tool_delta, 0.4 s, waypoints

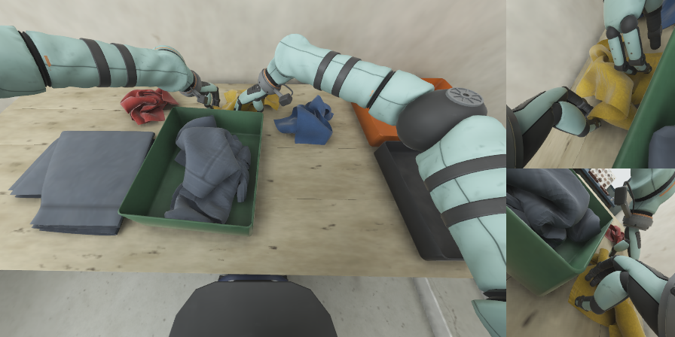R -12 370 409, 0 100 0, -99 0 15, 31, tips 13 18 104, 18 62 105, 3 61 105. L -131 380 463, 0 100 0, -45 0 -89, 0, tips 13 -34 103, 17 -45 105, 3 -43 104. Base. Head 0 40. Camera 1195, 0 85 52, 100 0 0

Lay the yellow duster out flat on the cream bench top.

R504505500500500491509t500495500i500504500m500505500 L500500500t501493498i500505498m500501500
